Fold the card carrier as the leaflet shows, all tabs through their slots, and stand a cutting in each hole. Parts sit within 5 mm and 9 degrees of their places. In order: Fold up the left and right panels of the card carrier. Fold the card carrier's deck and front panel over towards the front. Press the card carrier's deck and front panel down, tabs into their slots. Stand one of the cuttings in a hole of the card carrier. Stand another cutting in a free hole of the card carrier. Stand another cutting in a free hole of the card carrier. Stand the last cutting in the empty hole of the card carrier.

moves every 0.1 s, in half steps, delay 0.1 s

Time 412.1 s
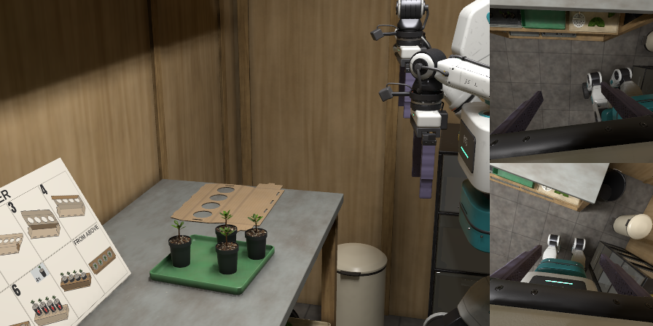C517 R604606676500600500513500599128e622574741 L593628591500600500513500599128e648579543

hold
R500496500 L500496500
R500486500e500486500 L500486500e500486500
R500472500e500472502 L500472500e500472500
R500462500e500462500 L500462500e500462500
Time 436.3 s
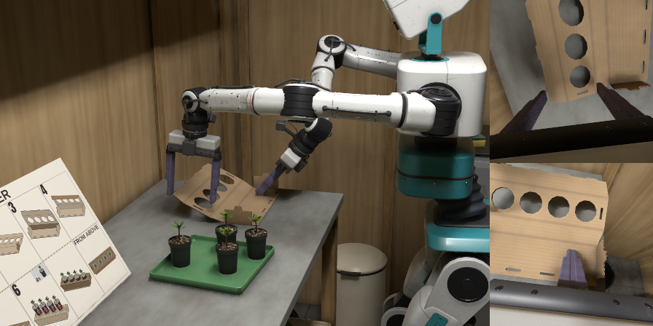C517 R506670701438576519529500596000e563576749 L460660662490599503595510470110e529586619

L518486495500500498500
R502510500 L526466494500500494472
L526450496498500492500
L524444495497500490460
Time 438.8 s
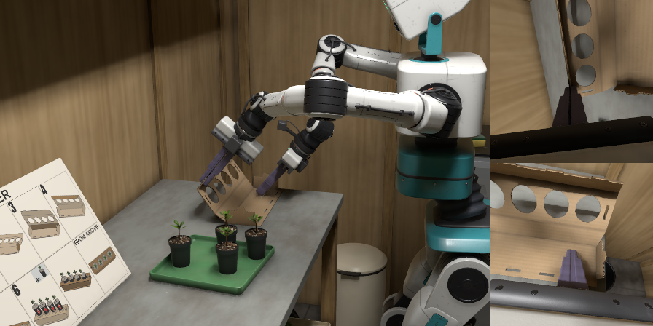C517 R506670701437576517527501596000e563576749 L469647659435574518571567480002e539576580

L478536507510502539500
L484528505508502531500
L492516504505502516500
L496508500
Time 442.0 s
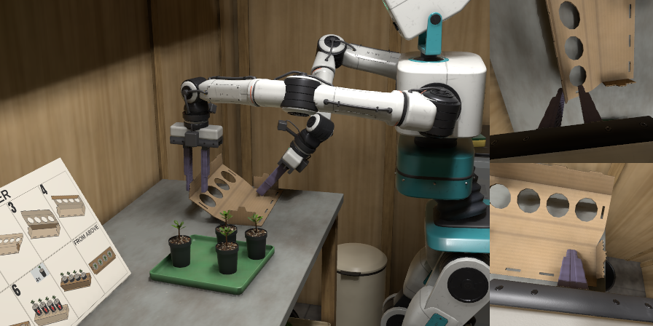C517 R507670700437576516526501597000e563576749 L465652659496600501596504474030e530580616

L545476491505500518500
L553476489505500518500e529456414
L557478487505500520510e537458416
L565484484505502514500e535474426
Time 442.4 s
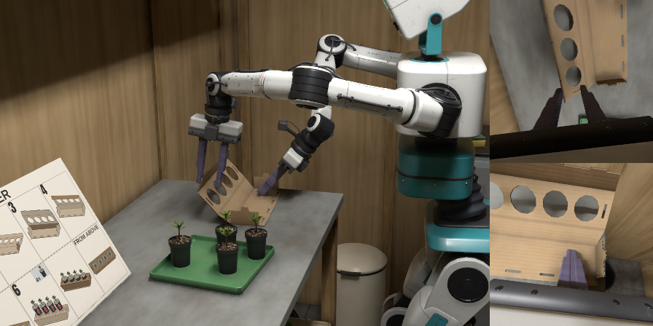C517 R507670700437576517526500597000e563576749 L474646657482598505595519474040e534571596

L569488482504502508500e532484438
L565496482e527488454
L559502484
L553508483
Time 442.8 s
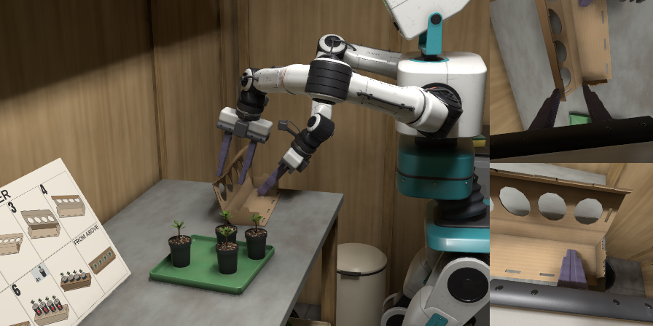C517 R507670700437576516526500597000e563576749 L488642653472596508592529475050e541566582

L547512485498500494500
L541516484
L535520488
R506500500 L525520491
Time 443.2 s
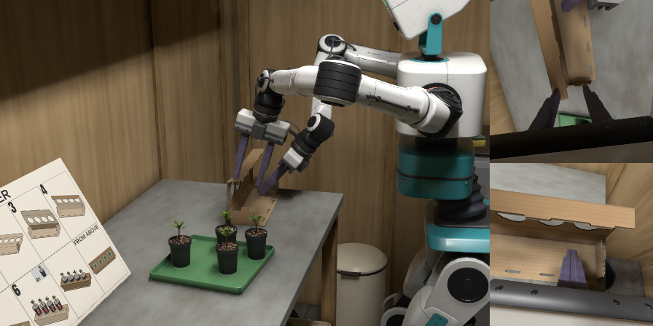C517 R507670700437576516526501597000e563576749 L499643650473596508593528475050e545566575

R512486499500500494500 L514514495
R534474494497500484500e511466511 L508512496
R563470486492502471500 L506512498
R579468481490500461500 L508514498
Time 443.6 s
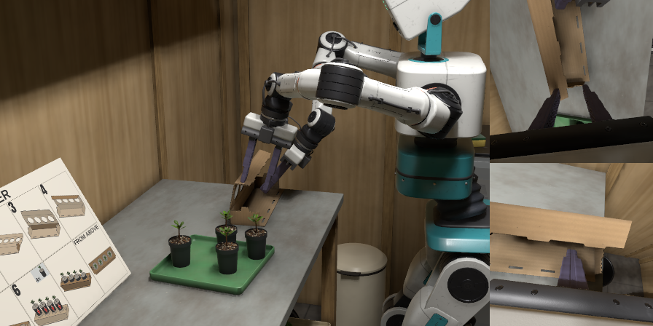C517 R511667700442580516526500597000e565572751 L503646649473596508593528475050e545567574

R583462479491500455500 L508516496
R567446482489500455500 L512518497
R545428487490500459500 L516520497
R508422495490500463500 L516524497e500498502
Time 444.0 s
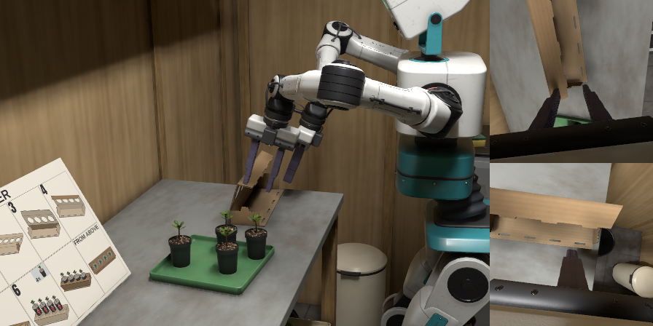C517 R528658695469595508526500596000e569566757 L505647648473596508593528475050e546568573

R474428502492500465500 L514526497e498502502
R443452511494500472500 L512526497e496508502
R423480515495500480500 L510528497
R433506516497500486500 L506524496
